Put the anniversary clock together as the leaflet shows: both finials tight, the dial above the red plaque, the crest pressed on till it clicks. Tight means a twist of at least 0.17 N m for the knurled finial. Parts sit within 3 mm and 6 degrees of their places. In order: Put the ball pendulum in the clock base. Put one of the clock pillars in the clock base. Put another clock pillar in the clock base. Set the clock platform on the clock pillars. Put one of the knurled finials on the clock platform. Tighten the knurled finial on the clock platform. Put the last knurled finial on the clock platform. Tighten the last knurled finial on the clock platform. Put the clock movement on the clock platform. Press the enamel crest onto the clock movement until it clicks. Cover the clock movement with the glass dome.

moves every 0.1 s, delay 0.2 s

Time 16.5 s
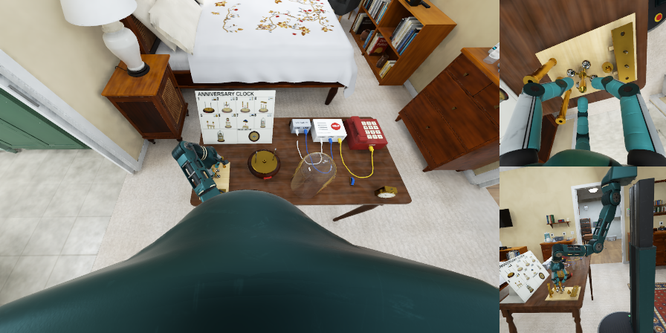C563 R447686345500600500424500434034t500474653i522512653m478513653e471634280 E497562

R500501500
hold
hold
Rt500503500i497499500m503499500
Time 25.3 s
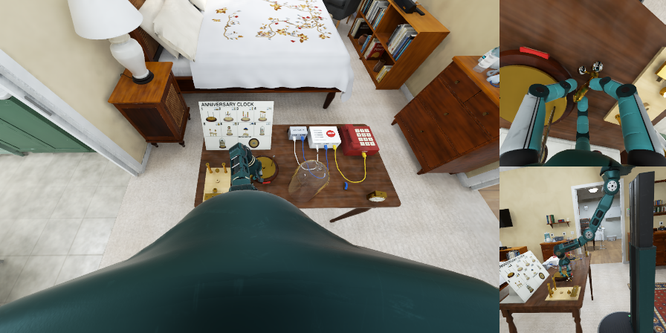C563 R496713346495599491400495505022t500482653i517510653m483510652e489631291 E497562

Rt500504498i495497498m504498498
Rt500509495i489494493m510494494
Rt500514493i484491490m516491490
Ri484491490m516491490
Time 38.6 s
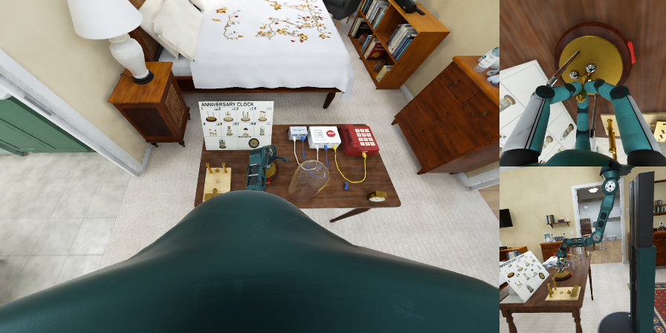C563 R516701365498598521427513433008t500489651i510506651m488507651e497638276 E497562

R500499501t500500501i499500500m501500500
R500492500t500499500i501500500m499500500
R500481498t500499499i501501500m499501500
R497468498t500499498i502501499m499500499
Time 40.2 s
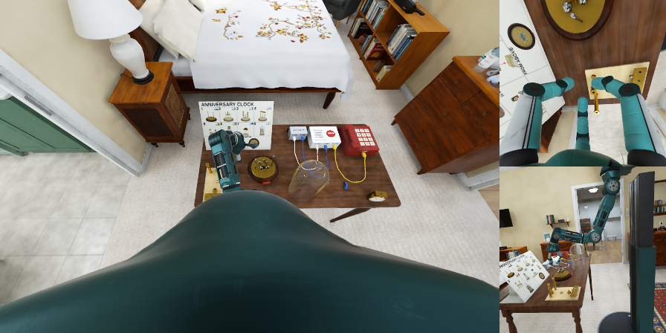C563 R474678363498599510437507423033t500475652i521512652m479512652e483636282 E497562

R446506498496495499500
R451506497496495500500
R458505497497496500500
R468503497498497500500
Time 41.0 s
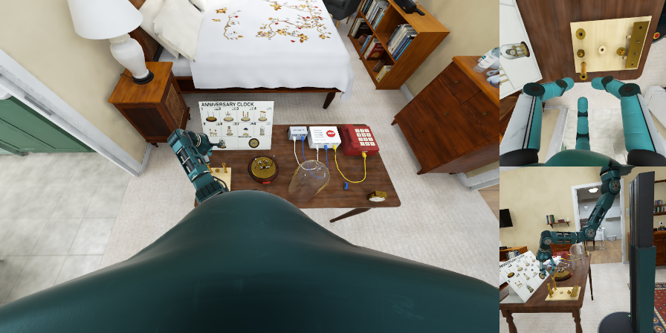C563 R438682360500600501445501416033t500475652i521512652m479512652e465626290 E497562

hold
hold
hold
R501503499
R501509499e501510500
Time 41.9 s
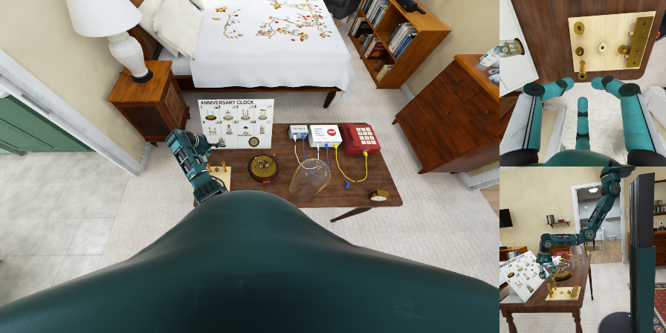C563 R436682360500600500446500416033t500475652i521512652m479512652e464624291 E497562

R500509500
hold
hold
hold
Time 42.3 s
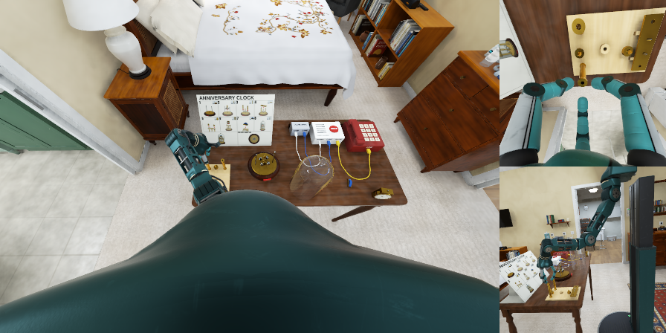C563 R436682360500600500446500416033t500475652i521512652m479512652e464625291 E497562

hold
R499513500
R499525500
R498534500
R498534501
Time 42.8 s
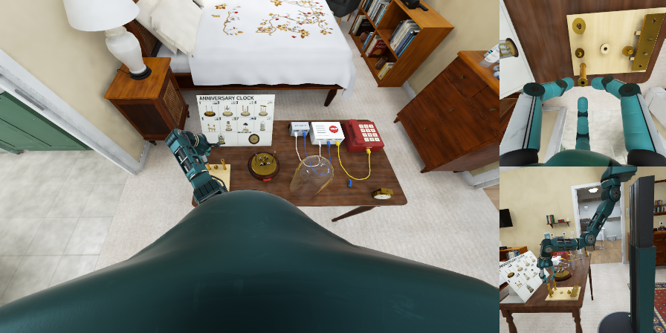C563 R436683360500600500446500416033t500475652i521512652m479512652e464625291 E497562

R499528501
R500518501
R500509500
R500504500
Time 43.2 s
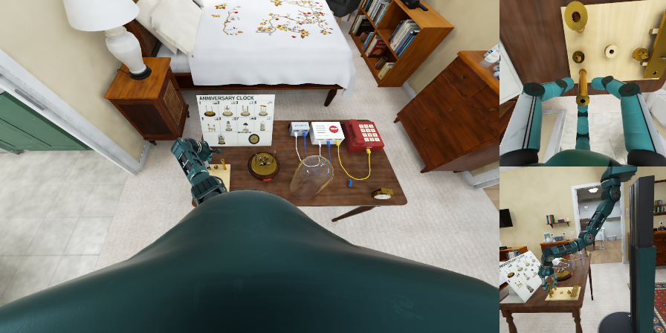C563 R436697360500600500446500416033t500475652i521512652m479512652e462623293 E497562

hold
R500501500
hold
hold
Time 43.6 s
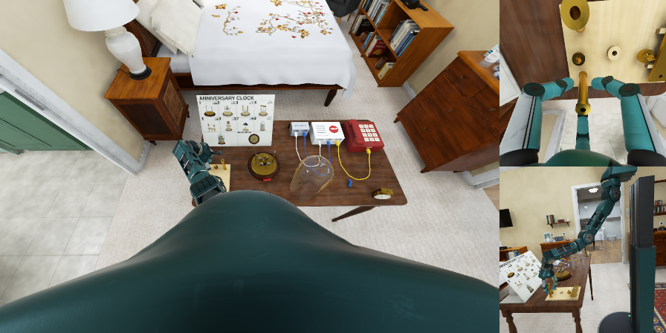C563 R436699360500600500446500416033t500475652i521512652m479512652e462622294 E497562

Rt500502500i499499500m502499500
Rt500508500i494496500m507496500
Rt500512500i491495500m510494500
Rt500512500i490494500m510494500
Rt500505500i496498500m505497500
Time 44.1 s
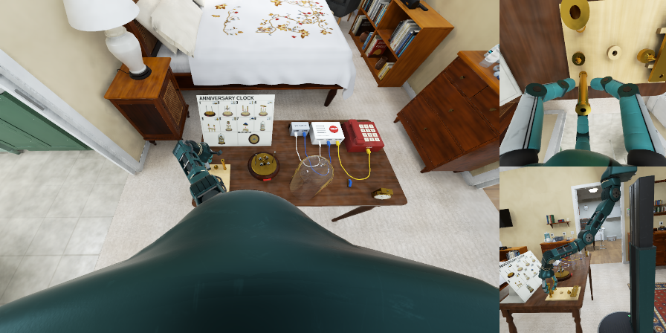C563 R436699360500600500446500416025t500480652i519511652m482510653e462622293 E497562

Ri496498500m504498500
Rt500505497i493496496m507496496
Rt500512494i486492491m514492491
Rt500516492i482489488m518490488
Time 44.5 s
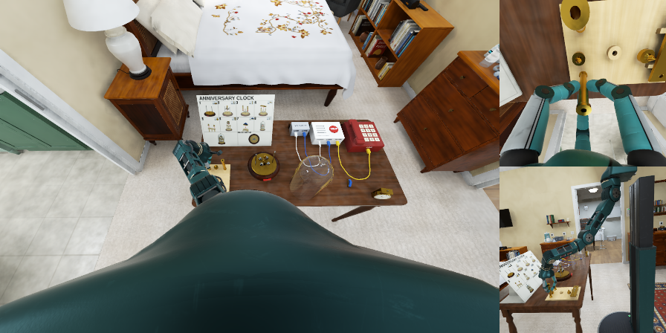C563 R436699360500600500446500416012t500486653i513508653m489507653e462622293 E497562

R501499500t500511494i486492491m513493491
Rt500511494i485491491m513492492
hold
Rt500512494i484490490m514492491
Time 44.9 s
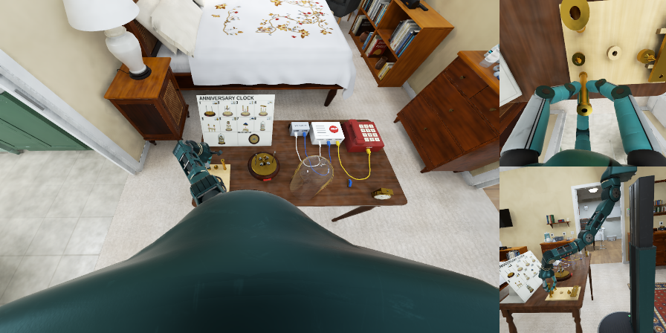C563 R436699360500600500446500416008t500488652i513507652m490506652e462622293 E497562

R500498500i484490490
R500488500500502500500i484490490
R501475500499505500500i484490490
R506460501499509500500i484490490
R514451503500512500500t500513493i483489489m515492490
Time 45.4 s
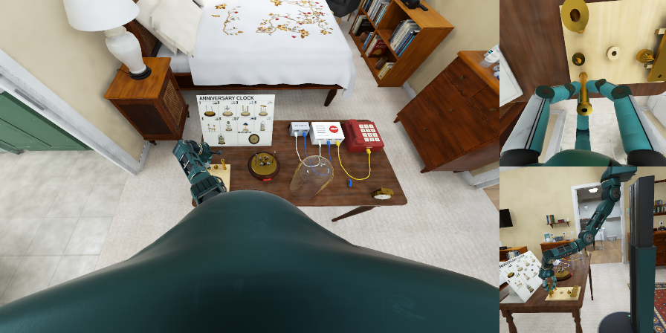C563 R436698360500600500445500417008t500488652i513507652m490506652e463623293 E497562

R524450503500513500500t500515492i480488487m517490489
R534454503500513500500t500516491i478486485m519489487
R543465503499513500500t500517490i477486484m520489486
R549475503499513500500i477486484
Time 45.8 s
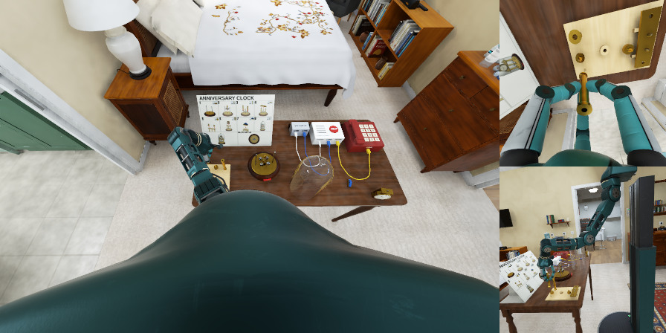C563 R441680361500600501433500426008t500488652i513507652m491505651e465625292 E497562

R553481505499512499500i477486484
R554483507500512499500
R555485508500512499500
R555486508499513500500i477485483m520489486
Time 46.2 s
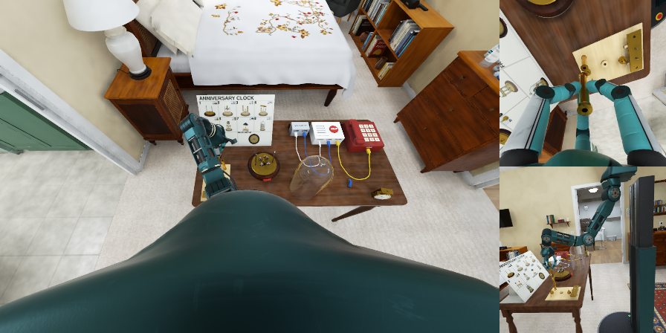C563 R460668363499600500421500439008t500489651i513507652m491505651e473627294 E497562

R555487507499513500500i477485483m520489486
R554490506500512499500i477485483m520489486
R554495505500512499500i477485483m520489486
R555498504500512499500i477485483m520489486
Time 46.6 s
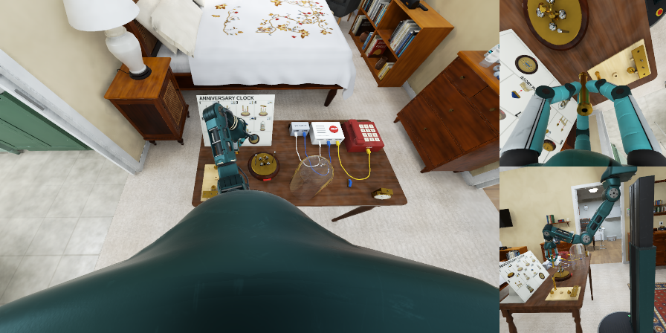C563 R482662366499600500411499454008t500489651i512507652m491505651e482626297 E497562

R557499504500512500500i477485483m520489486
R557499505500512500500i477485483m520489486
R552500505500511499500t501517490i477485483m520489486
R544501505500510499500t501517490i477485483m520490486
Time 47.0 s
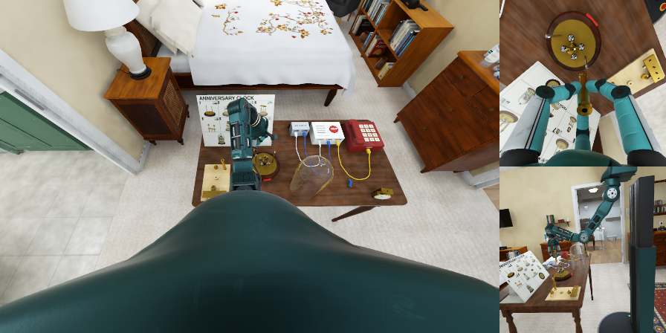C563 R505661368499600500405499470008t500489651i512507652m491505651e492625300 E497562

R531501503500507499500t501517490i477485483
R518499503501504500500t501517490i477485483m520490487
R508499502t501517490i477485483m520490487
R503499501500501499500t501517490i477485483m520490487
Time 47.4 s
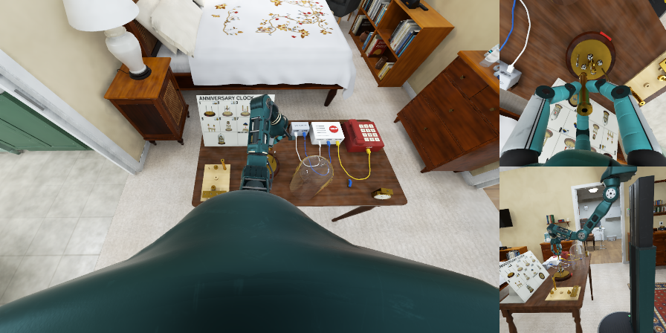C563 R523661369499600499401499483007t500489651i512507652m491505651e500622304 E497562

R501499500t501517490i477485483m520490487
Rt501517490i477485483m520490487
Rt501517490i477484483m520490487
Rt501517490i477484483m520490487
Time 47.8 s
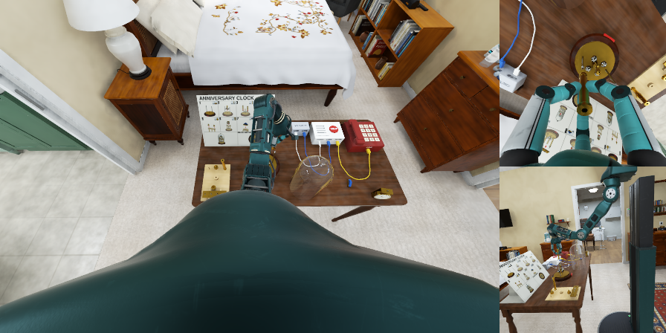C563 R526661370500600500401500485008t500489651i512507652m491505651e501621304 E497562

Rt501517490i477484483m520490487
Rt501517490i477484483m520490487
Rt501517490i477484483m520490487
Rt501517490i477484483m520490487
Rt501517490i477484482m520490487
Rt501517490i477484482m520491487
Rt501517490i477484482m520491487
Rt501517490i478484483m520491487
Rt501517490i478484483m520491487
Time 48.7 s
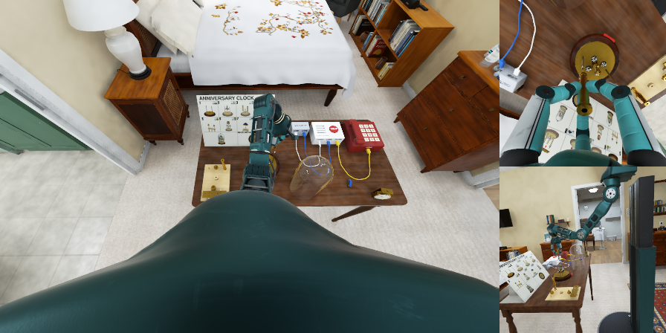C563 R526661370500600500401500485007t500489651i512507652m491505651e501621304 E497562

Rt501517490i478484483m520491487
R501501499t501517490i478484483m520491487
R503501497t501517490i478484483m520491488
R504502496t501517490i478484483m520491488
R504501497t501517490i478484483m520491488
R503502497t501517490i477484482m520491487
R503502497t501517490i477484482m520491487
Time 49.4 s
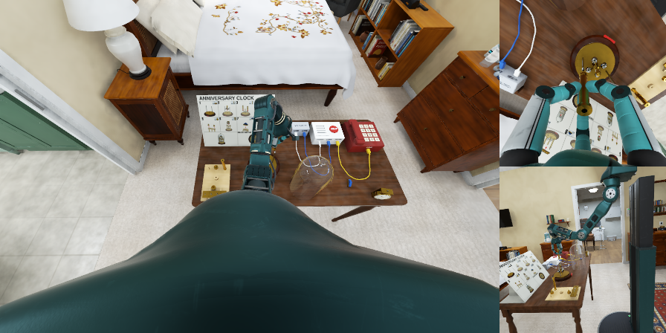C563 R527662369500600500401500485008t500489651i512507652m491505651e501622304 E497562

R502502497t501517490i478484483m520491487
R501502498t501517490i478484483m520491487
R501503499t501517490i478484483m520491488
R501504499t501517490i478484483m520491488
